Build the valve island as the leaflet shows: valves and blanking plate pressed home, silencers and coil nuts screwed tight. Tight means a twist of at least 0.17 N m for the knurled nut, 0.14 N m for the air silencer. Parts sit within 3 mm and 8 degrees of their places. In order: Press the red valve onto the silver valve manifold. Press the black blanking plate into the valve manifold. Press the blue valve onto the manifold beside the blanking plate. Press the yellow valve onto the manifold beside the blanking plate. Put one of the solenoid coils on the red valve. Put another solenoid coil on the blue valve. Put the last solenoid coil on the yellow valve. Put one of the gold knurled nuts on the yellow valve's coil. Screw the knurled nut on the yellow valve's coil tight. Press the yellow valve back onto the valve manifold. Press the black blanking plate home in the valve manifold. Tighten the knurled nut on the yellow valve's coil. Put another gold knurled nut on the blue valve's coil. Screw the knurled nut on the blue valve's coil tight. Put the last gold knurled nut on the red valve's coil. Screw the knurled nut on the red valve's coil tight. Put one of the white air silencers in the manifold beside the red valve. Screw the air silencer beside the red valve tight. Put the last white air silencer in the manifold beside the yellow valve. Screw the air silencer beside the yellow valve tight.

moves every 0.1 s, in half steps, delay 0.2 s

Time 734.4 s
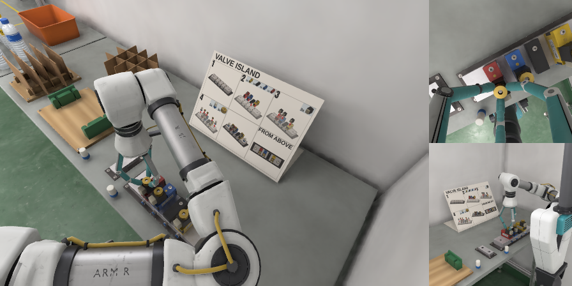C548 R455648343500600498483498401022t500483700i515509700m485509700e503605277

Rm518490493
hold
hold
Ri482491493
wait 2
R496496498500504500500
R498496498500510500500e503488488
R498496500500516500500
R498496500500518498500e503478486
R496496500500518498500
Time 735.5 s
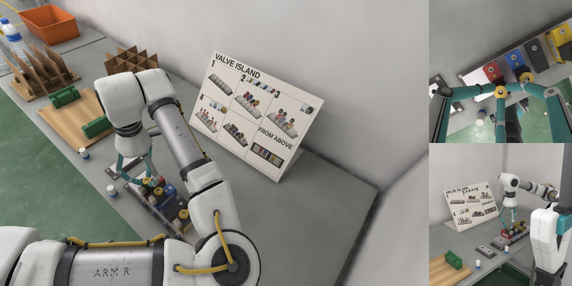C548 R455648343500600498480498402019t500484699i514507699m487508699e503604277

R496496500500518500500m516488493e503476484
R496496500500516500500
R498496500i480494493m514487494
hold
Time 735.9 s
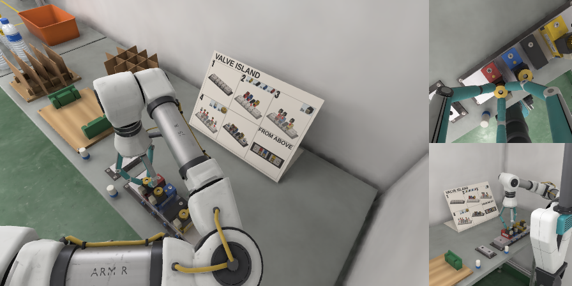C548 R455648343500600498469498405019t500484699i515506699m488509699e503600276

hold
hold
hold
R498496500500504500500i479495493m514486494
R498496500500510500500e501488486
